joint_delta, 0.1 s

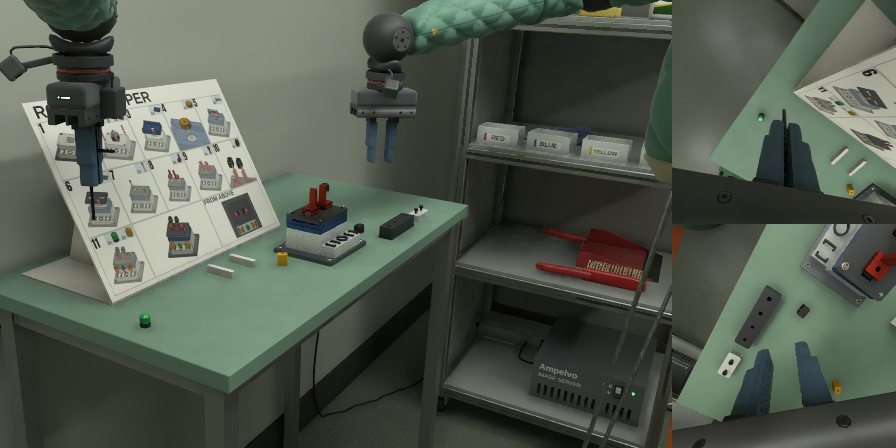R joints 85 21 -102 104 -99 77 -74, 680 79 948, 1 0 -100, 36 93 1, 23. L joints 68 86 -80 109 84 -79 70, 618 626 992, 0 0 -100, 73 -68 0, 3. Torso joints 777. Base. Camera -242 906 1224, 74 -59 -32, -61 -79 4

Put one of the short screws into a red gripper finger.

R488558499521486497662500 L500500500499500500500497
